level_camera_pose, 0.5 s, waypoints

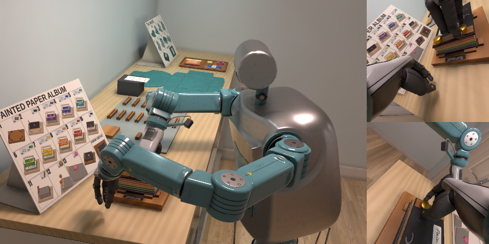R -49 631 1208, 0 100 0, -42 0 -91, 11, tips 11 29 124, 19 64 125, 7 45 70. L -156 669 1107, 0 100 0, 51 1 -86, 10, tips 15 -34 125, 21 -59 125, 4 -59 125. Base. Camera 717, 3 35 93, 100 -9 0
R488658552500600500458500409011t500500500i500500500m500500500 L461667527500600500551501414010t500500500i500500500m500500500 B500500500

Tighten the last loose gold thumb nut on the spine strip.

R488658552500600500458500409007t488504500i512497500 Lt500501500
